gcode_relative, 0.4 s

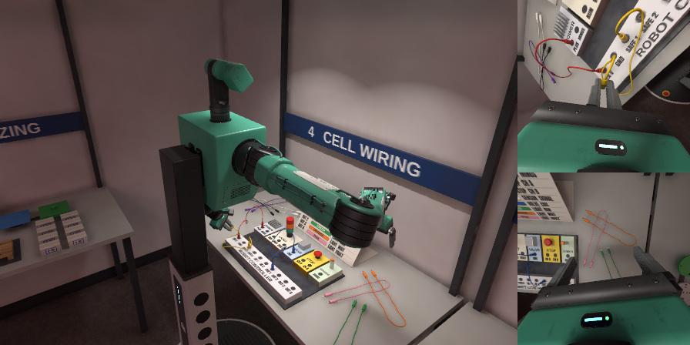R 434 -456 338, 34 8 -94, 22 -98 0, 110. L 160 174 137, 56 8 -83, -75 -39 -54, 11. Base. Camera -508 -1103 1089, 50 76 -42, 83 -55 -1

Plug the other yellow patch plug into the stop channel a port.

T1 G91 G1 X0.4 Y-0.3 Z-0.3
T2 G91 G1 X39.8 Y-100.7 Z8.7 A-21.4 B-1.9 C9.8 S0.2
